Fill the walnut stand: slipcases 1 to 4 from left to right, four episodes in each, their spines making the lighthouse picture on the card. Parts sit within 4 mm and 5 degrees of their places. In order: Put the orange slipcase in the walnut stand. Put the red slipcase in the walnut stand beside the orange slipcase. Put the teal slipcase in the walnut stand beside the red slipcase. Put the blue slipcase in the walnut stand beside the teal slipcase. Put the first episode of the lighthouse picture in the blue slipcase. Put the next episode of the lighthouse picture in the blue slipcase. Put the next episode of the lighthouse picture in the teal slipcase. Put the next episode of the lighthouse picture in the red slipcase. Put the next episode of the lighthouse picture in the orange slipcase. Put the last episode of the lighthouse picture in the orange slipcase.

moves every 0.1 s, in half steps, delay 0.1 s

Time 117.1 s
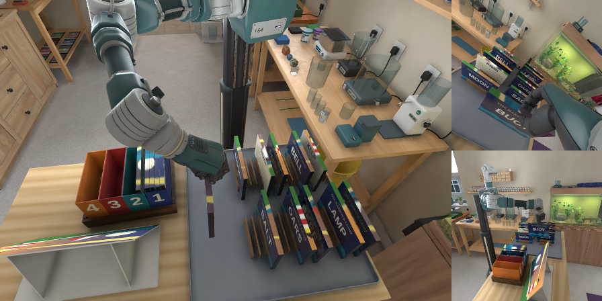C549 R489608329501600499599500513008t516536623i524559625m507559625r490542557l478541551e439551397

R368498545499496502500
R370498548
R373498556497496501500
R376498563t501519493i499491497m499491496
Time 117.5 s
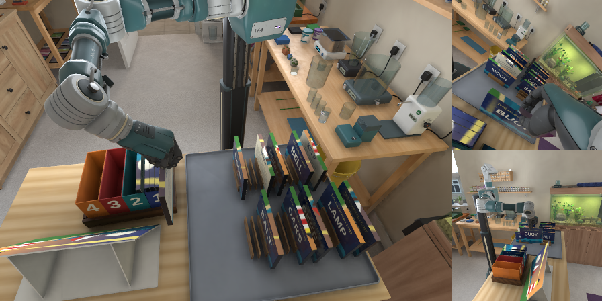C549 R463608337500600498599500515008t516535624i523559625m507559625r490543556l478542551e427555410

R384498577499496502500t501518493
R391498586i499492497
R399506594499496502500t501517494e465544583
R410516592
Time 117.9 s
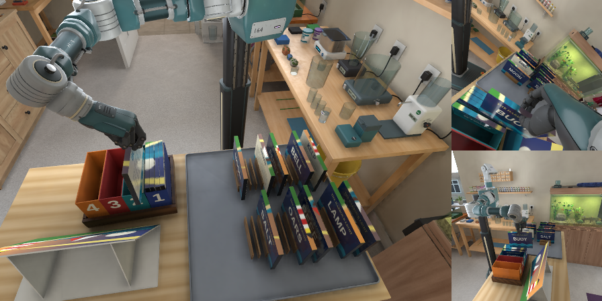C549 R440608353499600496599501517009t516536624i524559625m507559625r490543556l478542551e417561425

R436530571500498500500
R460536547
R483526521
hold
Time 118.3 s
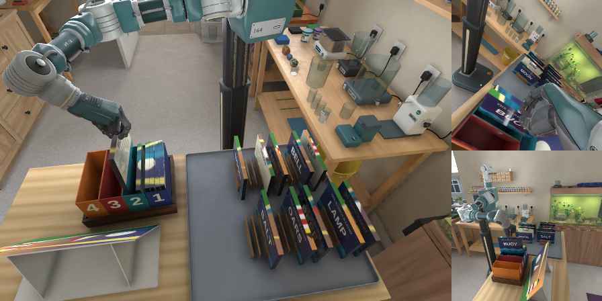C549 R427614365500600496598501518009t516535624i524559625m507559625r490543556l478542551e413568439

hold
hold
hold
R509504504498500499500
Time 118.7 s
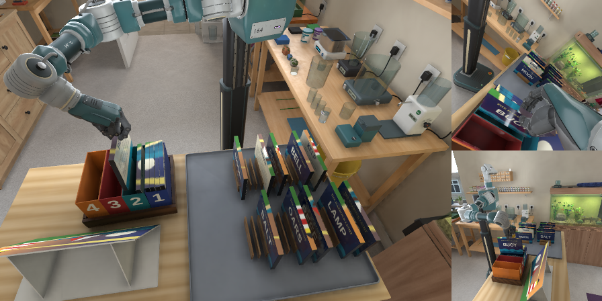C549 R427615365499600496598501518009t515535624i524559625m507559625r490543556l478542551e413569439

R516510504497500497500
R516510504
R511506504499500497500
R509508506
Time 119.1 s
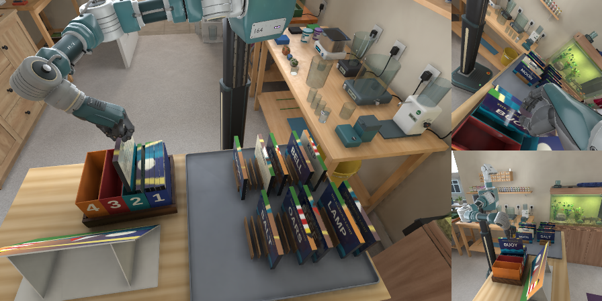C549 R429616365501600495598500518009t515535624i524559625m507559625r490543556l478542551e412569440

R503512508
R501518509
R501524509
R504540501503500499500e503498486
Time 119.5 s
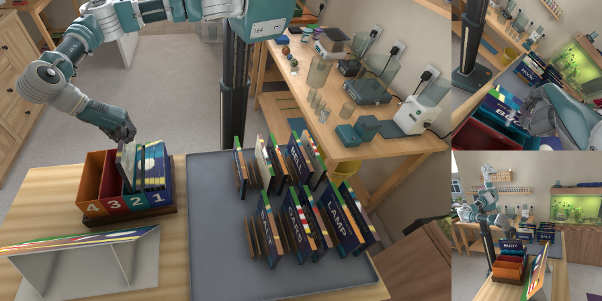C549 R430620366501600495598500518009t515535624i524559625m507559625r490543556l478542551e412569441

R505556493507498498500e509490467
R503566488508498497500
R501568492506500496500
R501568498e510476457
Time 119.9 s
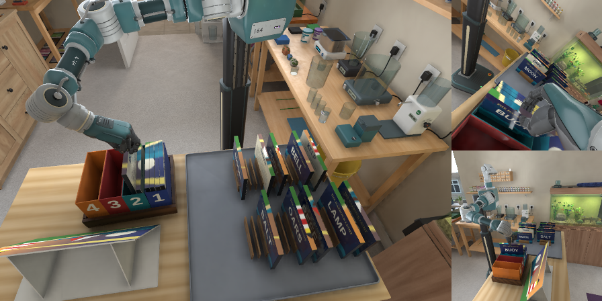C549 R430631364503600499598497519009t515535624i524559625m507559625r490543556l478542551e413568436

R501562503e512480459
R502542505501500496500t502517494e513484466
R505518504501500492500
R503506503
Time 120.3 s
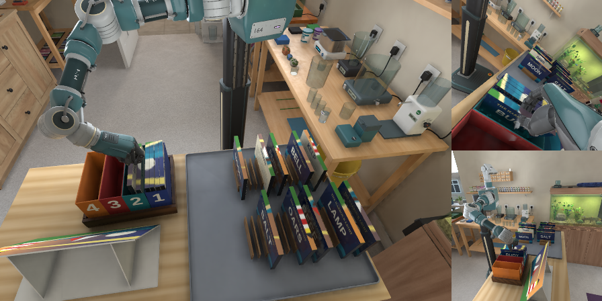C549 R430642364506600501598494519009t515535624i524559625m507559625r490543556l478542551e416564429

R502506505
R501504503499500497500
R501504503500500494500
hold
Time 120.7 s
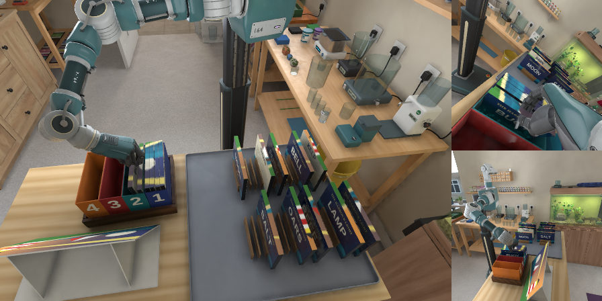C549 R430644364509600501598491519009t516535624i524559625m507559625r490543556l478542551e416564428

hold
hold
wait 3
R504496506
hold
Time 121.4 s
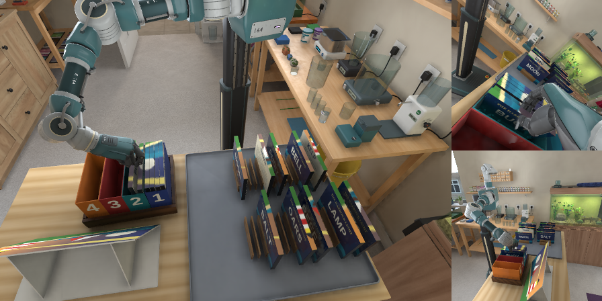C549 R430645364510599501598490519009t516535624i524559625m507559625r490543556l478542551e417563426

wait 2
R502498505t501509497i499496498m499495498
Rt499500500i500499500m500499500
R502496505t500499500i500501500m500501500
R505492504t500499500i500502500m500502500
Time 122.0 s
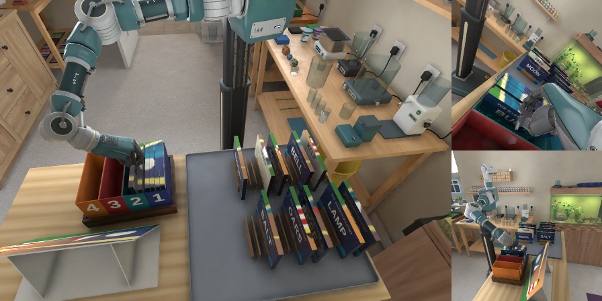C549 R431644364510599501598490519010t515535624i524560625m507560625r490543556l478542551e417563427

R514478501t500499500i500502500m500502500
R533468498t500498500i500503500m500503500
R573472490t500491500i500508500m500509500r500499502l500499501
R610484483497500501500t500491500r500498506l501498505
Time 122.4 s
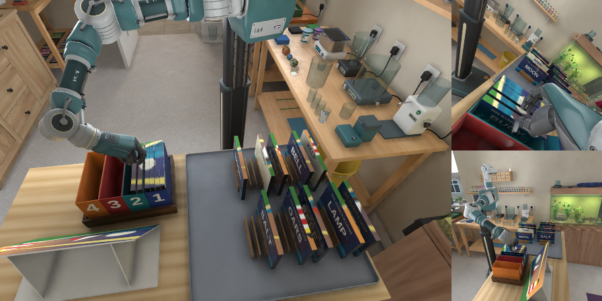C549 R433641364510599501598490519014t515533624i524562625m507562625r490543556l478542551e416564429

R633492479495502502500i500506500r500499505l500499504
R638494477493502502500r500499503l500499503
R638496477493502502500r500500502l500500502
R636498476494502500500r500500502
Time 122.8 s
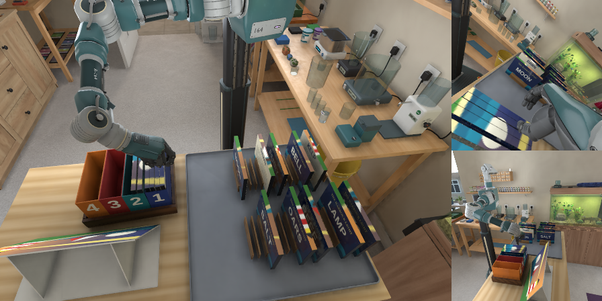C549 R457639359509600499598491519031t515524624i524570625m507570625r490541561l478540555e417563426

R635500478492502499500r500500502l501500502
R637500479491502501500r500500502
R637500479491502501500r500500502l500500502
R638498477491504501500r500500502l500500502
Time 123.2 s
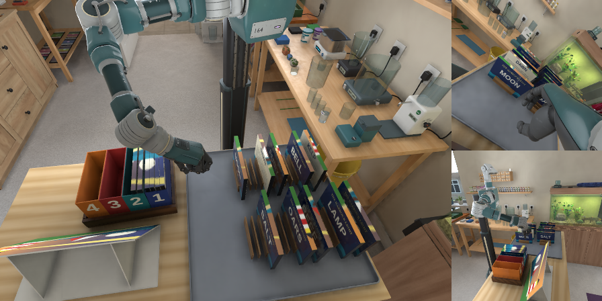C549 R484639354508599494598493518031t515524624i524570625m507570625r490541563l479540557e423561415

R638500477491504501500
R638500477491502501500r500499501
R636500476491502501500
R636498476491502501500
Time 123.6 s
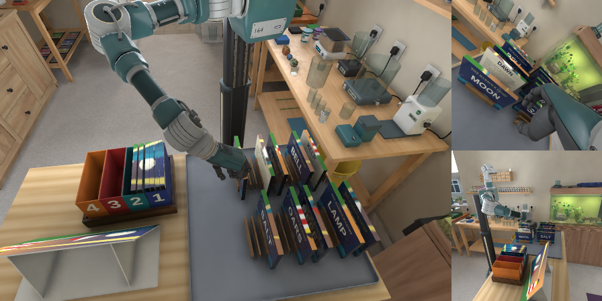C549 R511639348507599489599495516031t515524624i524570625m507570625r490541565l478539559e434559401

R636498476491502501500
R638498477491502501500
R636500476491502501500
R636500476491502501500
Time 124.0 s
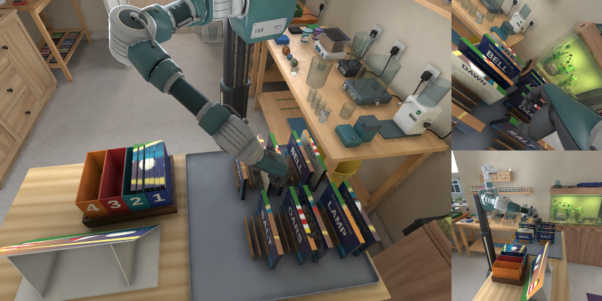C549 R538639343506599484599497515031t515524624i524570625m507570625r490540566l478539559e453557387

R636500476491502501500
R636500476491504501500
R636502476491504501500
R636504476491502501500
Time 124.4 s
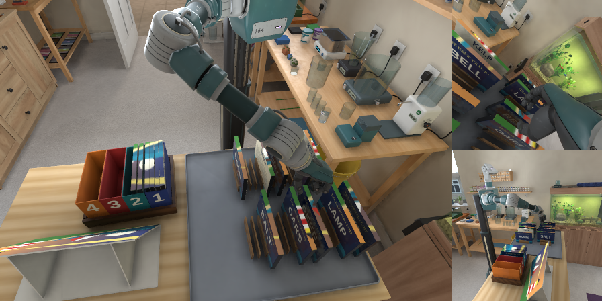C549 R566639337505598480599498514031t515524624i524570625m507570625r490540566l478539559e476556378

R634506477493500502500
R626510479
R601516484496502500500
R569522488
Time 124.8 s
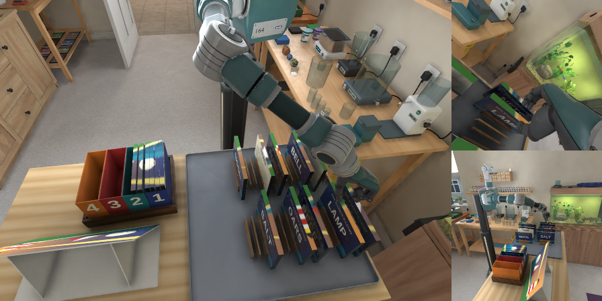C549 R592640332503597476599500513031t515524624i524570625m507570625r490540566l478539559e503561376

R533516493
R509506499
hold
hold
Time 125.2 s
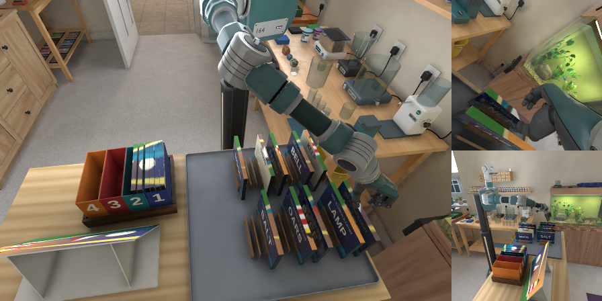C549 R601643330503597475599500512031t515524624i524570625m507570625r490540566l478539559e513566378

hold
hold
hold
hold
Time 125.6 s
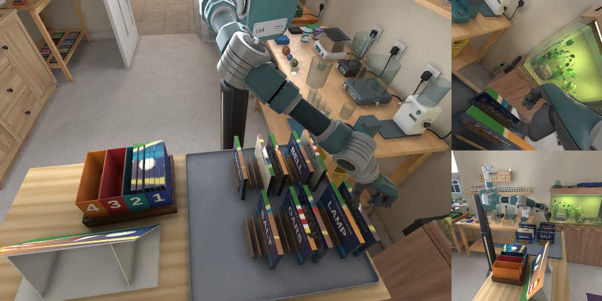C549 R601643330503597475599500512031t515524624i524570625m507570625r490540566l478539559e513566378

R499500504
hold
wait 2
R502528505t500502501i500498501m500497500
R503552508t500507501i500493501m500491500
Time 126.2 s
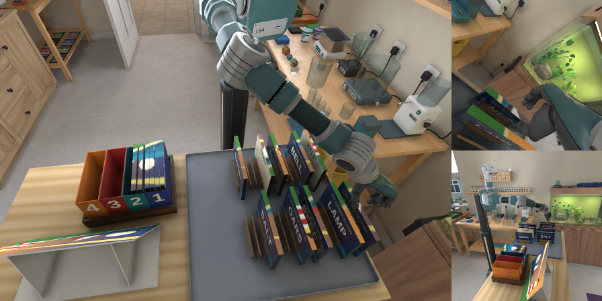C549 R601644330503597475599500512031t515524624i524570625m507570625r490540566l478539559e512566378

R503548510500498500500t500511500i500488500m500488500
R500516504t500504499i500497499m499498499
Rt501513496i499493497m499494497r500500498l501500499
Rt500504500i500496500m500496500r500500501l501500500
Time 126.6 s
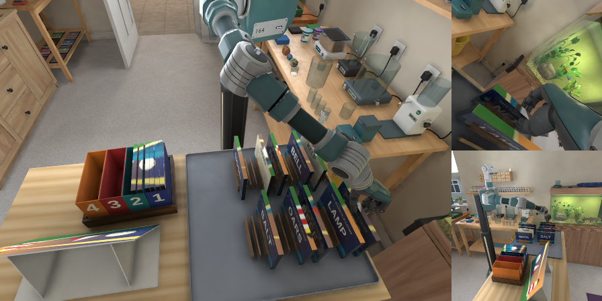C549 R602651330504597475599500513014t515532624i524561625m507561625r490540566l478539559e514572379

R500494504t500501501i500497501m500497501r500500501
R501486503t500504499i499500500m500499500r500500501
R501458503t501516493i498496497m499496496r500500497l500500498
R501422503t502521491i498493496m499493495
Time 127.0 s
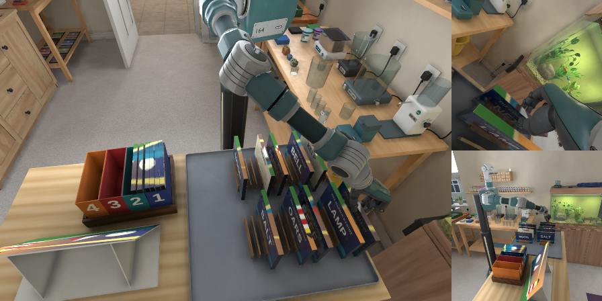C549 R601650330504597475599500513012t516533625i524560626m506560626r490540566l479539559e514571379

R501388503t502518492m500492495r500500497l500500497
R499370504t502519492i499489496m500489495r500500497l501500498
R490362505t502519492i499488496r500500497l501500498
R474368507t502521492i499487496m499488495r500500497l500501498
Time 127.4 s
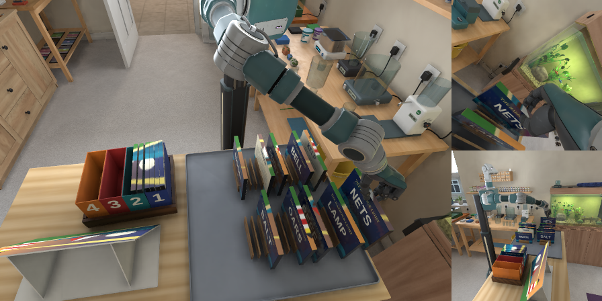C549 R601631330504597475599500513008t516537623i523561625m506560624r490540562l479540556e510558377

R439396513t502521491r500500497l500500498
R404426520
R378462525t502522491r500501497l500501498
R369484528
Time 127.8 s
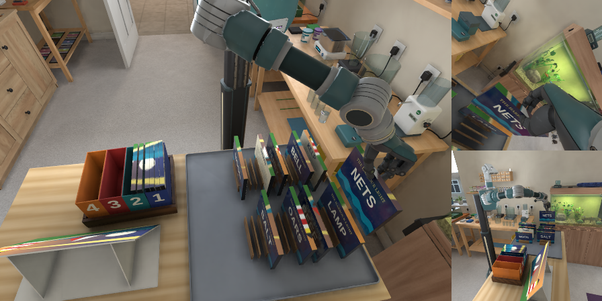C549 R590610332504597474599500513008t516537623i524560625m506560624r490540559l479540554e496542378

R366500529
R366502529r499501499l500501498
R366500529499498502500
R366500529
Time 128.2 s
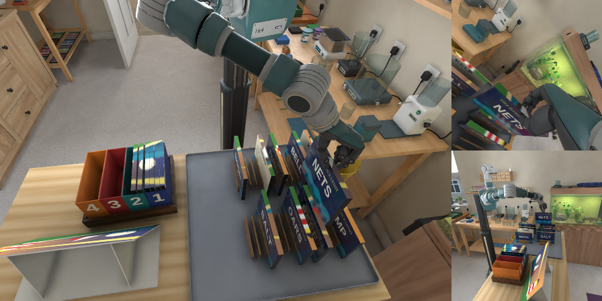C549 R563608337504596474599499513008t516537623i524560625m506560624r490541557l478541552e470538383

R366500529t502521491r500502499
R366502529501498503500e383542562
R366500529
R365500527499498502500
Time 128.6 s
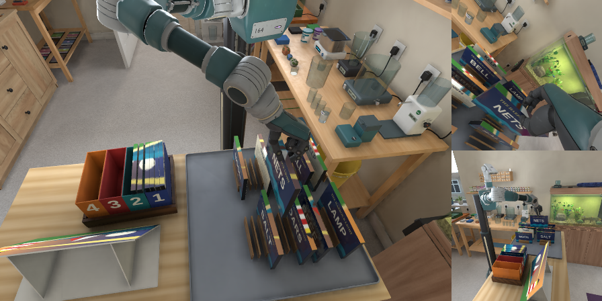C549 R537608343504596473599500514008t516537623i524560625m506560624r490543556l478542551e445543394

R365500527
R364500528499498502500
R364500528
R366500529499498502500
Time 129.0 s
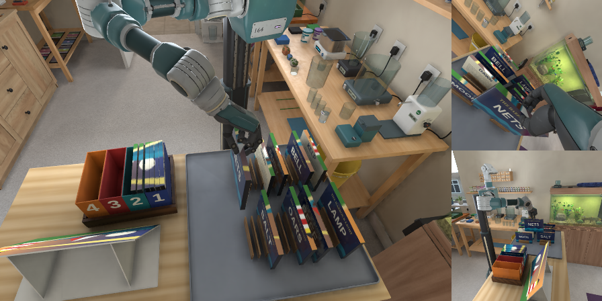C549 R509608348504596473599500515008t516536623i524560625m506560624r490543556l478542550e426553411

R367500527
R365500527499498502500e463558584
R363498526e472556577
R364500528e480550567
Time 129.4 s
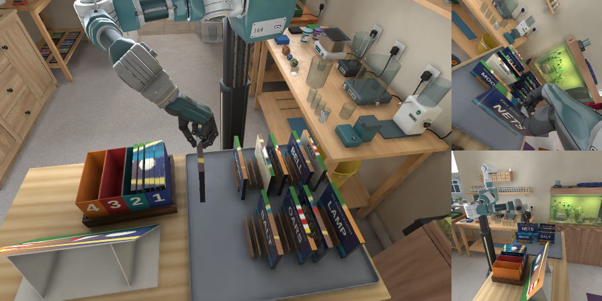C549 R483608353504596472599500516008t516536623i524560625m506560624r490543556l478542550e416564429

R364500528501498503500e486544563
R364500528
R363496526499498502500
R362500528
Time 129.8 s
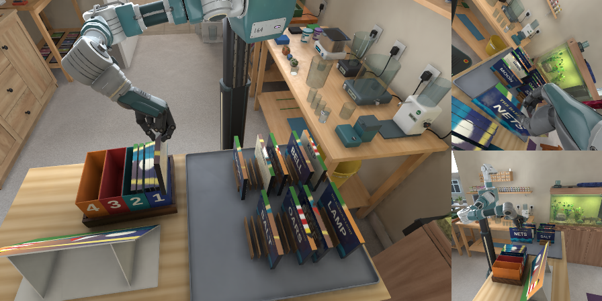C549 R456608359505596471598501517008t516536623i524560625m506560624r490543556l478542550e413574442

R367504527499498502500t501520492e498516521
R376512527e499510513
R414530518e500508504
R455542510
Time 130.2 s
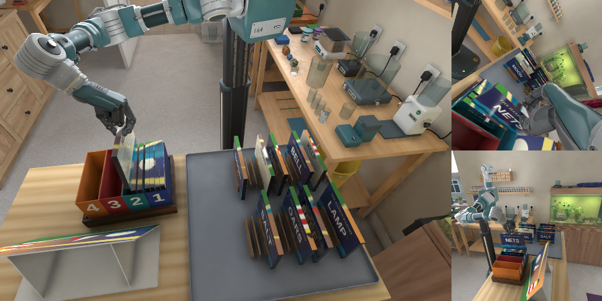C549 R430609364505595470598501519008t516536623i524560625m506560624r490543556l478542550e412577448

R488532504
hold
R501500503
hold
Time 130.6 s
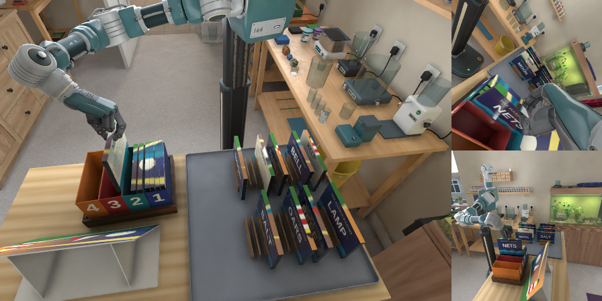C549 R424615365504595471598501519008t516536623i524560625m506560624r490543556l478542550e412578449

hold
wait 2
R502498501
hold
hold
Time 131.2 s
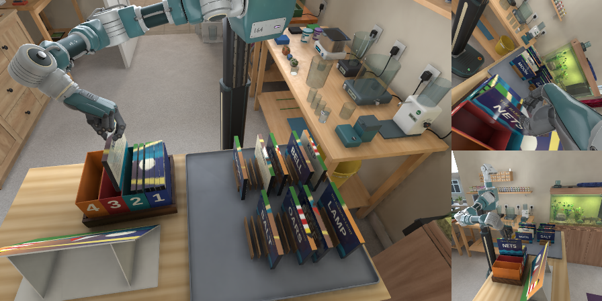C549 R423615365504596471598501518008t516536623i524560625m506560624r490543556l478542550e412578449

hold
R509506504500498496500
R515512506498496493500
R515512506498496493500
R513508505
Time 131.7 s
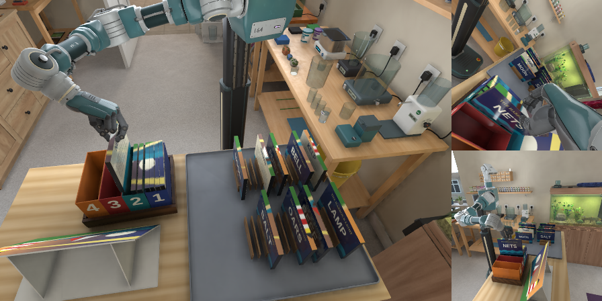C549 R425617365507595470598499520008t516536623i524560625m506560624r490543556l478542550e412578450

R509510506501498498500
R504514506
R502518507
R502524507
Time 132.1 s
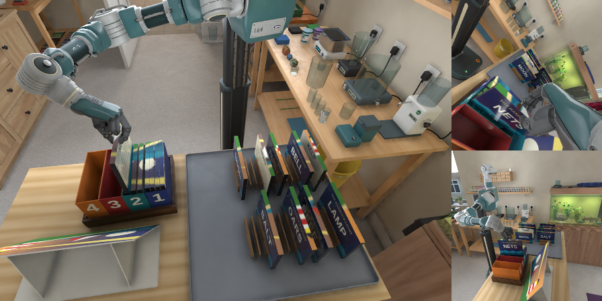C549 R426619365509595471598497521008t516536623i524560625m506560624r490543556l478542550e412579450

R504540501503500499500e502504490
R505554493507500498500e504500474
R504564489508500497500
R501566492508500497500
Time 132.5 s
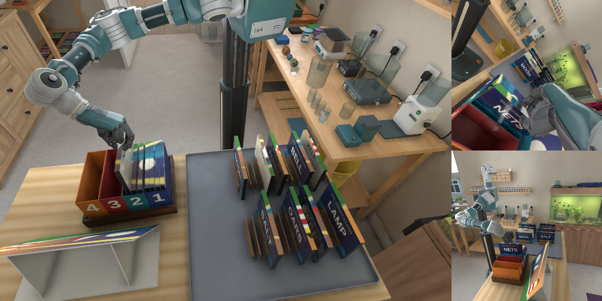C549 R427628365510596474598496521008t516536623i524560625m506560624r490543556l478542550e412579449

R501564498
R501558503e504500480
R503540503500500496500e505506483
R503520503501500492500
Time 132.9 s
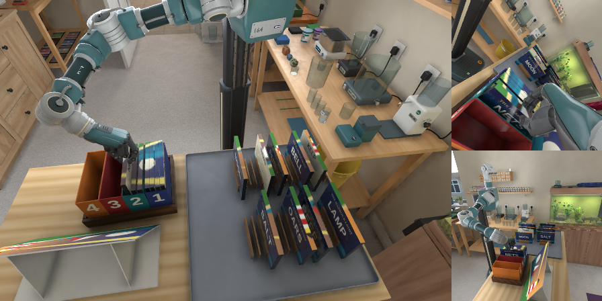C549 R427641364512597477598493521008t515536623i524560625m506560624r490543556l478542550e413578444

R503506503
R503504503500500496500
R503506503
R501506503499500497500
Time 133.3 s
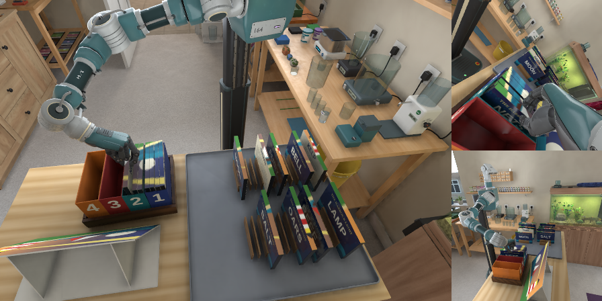C549 R427644364516596477597489521008t515536623i524560625m506560624r490543556l478542550e413579443

R502502505501500498500
R503498503
hold
hold
hold
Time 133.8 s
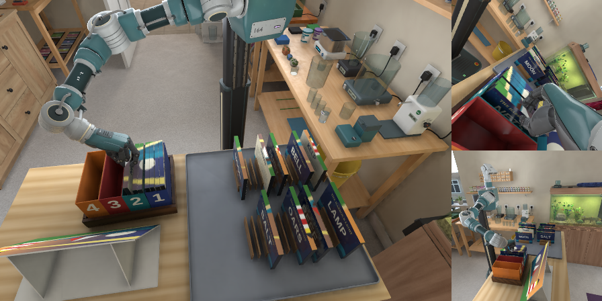C549 R427644364517596477597488521008t515536623i524560625m506560624r490543556l478542550e414579442

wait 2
R502496505
hold
R504498506
hold
R503498503
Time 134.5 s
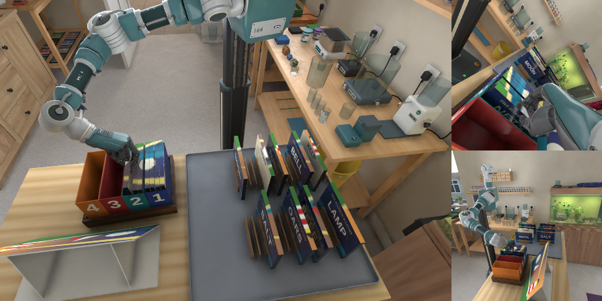C549 R427644364517596477597488521008t515536623i524560625m506560624r490543556l478542550e414579442

hold
Rt501510497i499494498m500494498
R503500503t499500500i500499500m500499500
R503498503t500499500i500501500m500501500
R503494503t500499500i500502500m500502500
R509484506t500499500i500503500m500502500
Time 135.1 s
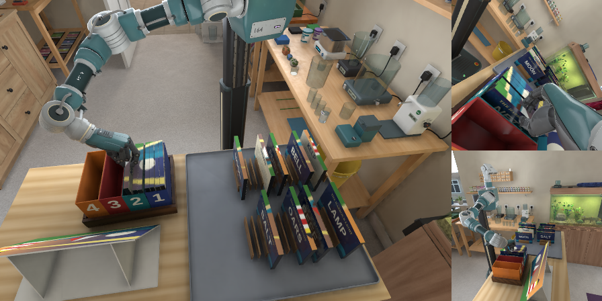C549 R427645364517596477597488521011t515534624i524560625m506561625r490543556l478542550e414579442

R521472506500498500500t500498500i500503500m500503500
R543470510502486501500t500491500i500507500m500508500r500499504l500499503
R570478512504468501500i500507500e500466472
R583488513503452503500t500493500r500498507l501498506e504444446
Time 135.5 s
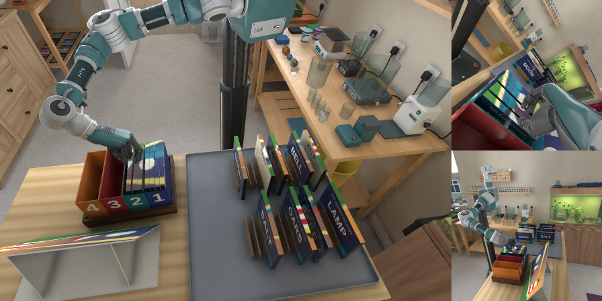C549 R431640365517596478596488524019t515531624i524565625m506565625r490543556l478542551e413578443

R579494512503444503500l500499503e511434427
R571496511503442503500r500501503e518438421
R567496509505440504500r500500502l500500502
R567498511503440503500r500500502
